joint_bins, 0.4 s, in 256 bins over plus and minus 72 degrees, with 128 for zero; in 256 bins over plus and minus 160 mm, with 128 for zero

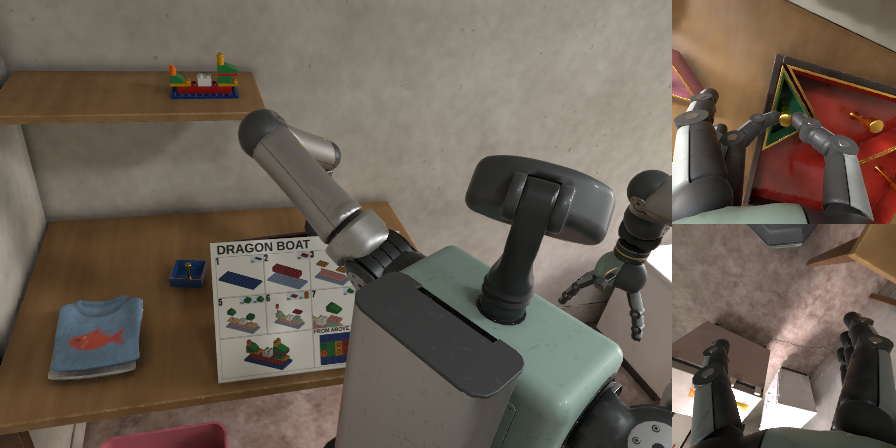R joints 121 15 -100 99 -84 30 83, 484 -26 217, 0 0 -100, 0 100 0, 126, tips 0 -75 145, 23 74 147, 0 74 147, -23 74 147. L joints 22 118 -53 104 -57 33 80, 269 594 56, -2 -26 -97, -98 19 -3, 10, tips 0 17 144, 23 -79 145, 0 -11 146, -23 -78 145. Torso joints 601. Base. Camera -514 -231 929, 59 60 -55, 75 -66 8

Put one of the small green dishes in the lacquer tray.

128 128 128 128 128 128 128 255 128 128 128 128 128 128 128 128 128 128 128 128 128 128 128 128 128 128 128 28 128 137 131 128 128 128 128 115 133 128 128 128 128 128 128 128
